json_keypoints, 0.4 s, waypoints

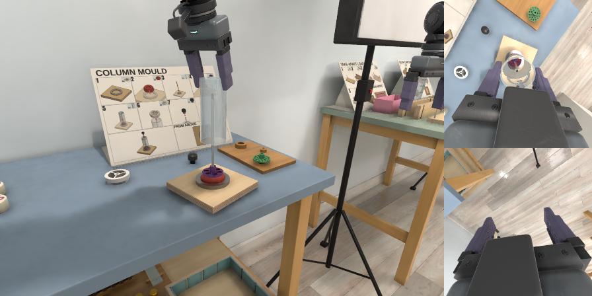R 239 -196 190, 0 0 -100, 0 -100 0, 94. L 221 373 258, 25 -24 -94, -68 -73 0, 59. Base. Camera -340 463 320, 92 -18 -35, -19 -98 1
{"right": {"points": [238.6, -195.5, 309.6, 238.6, -138.6, 189.5, 238.6, -252.6, 189.6]}, "left": {"points": [191.1, 401.7, 371.0, 194.4, 344.2, 258.5, 248.4, 402.4, 258.4]}, "base": [0.0, 0.0, 0.000]}

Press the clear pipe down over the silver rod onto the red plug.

{"right": {"points": [238.5, -195.7, 309.5, 238.5, -138.7, 189.5, 238.5, -252.7, 189.5]}, "left": {"points": [189.0, 403.2, 306.1, 195.7, 349.7, 193.4, 242.6, 400.2, 193.3]}, "base": [-0.2, -0.1, 0.000]}
